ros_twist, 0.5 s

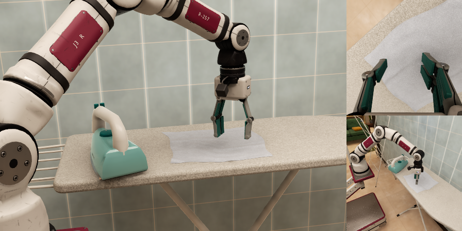R 677 -501 938, 0 0 -100, 59 80 0, 68. Camera -384 -213 1302, 95 -12 -28, -14 -99 -5

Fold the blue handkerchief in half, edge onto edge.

twist: {linear: {x: -0.051, y: -0.091, z: 0.008}, angular: {x: -0.01, y: 0.00, z: 0.69}}
gripper: {position: 0.047}
